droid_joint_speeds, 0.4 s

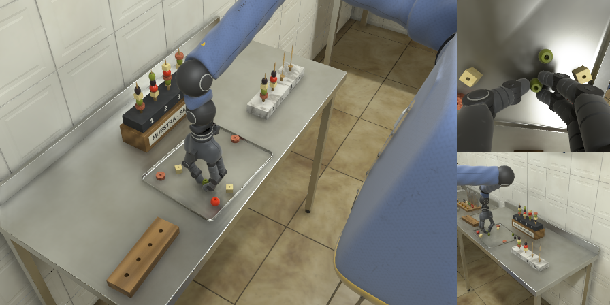R joints 88 24 -115 109 -66 -10 -10, 635 -53 29, 0 0 -100, -100 -7 0, 10, tips 0 -17 177, 15 15 178, -15 15 178. Torso joints 855. Base. Camera 46 667 1070, 41 -58 -71, -82 -58 0

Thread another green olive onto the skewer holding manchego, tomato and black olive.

[0.02, 0.01, 0.01, 0.02, -0.02, 0.02, 0.01, 1.00, 0.000, 0.000, 0.000, 0.000, 0.000, 0.000, 0.000, -0.003, 0.000, 0.000, 0.000, 0.000, 0.000]
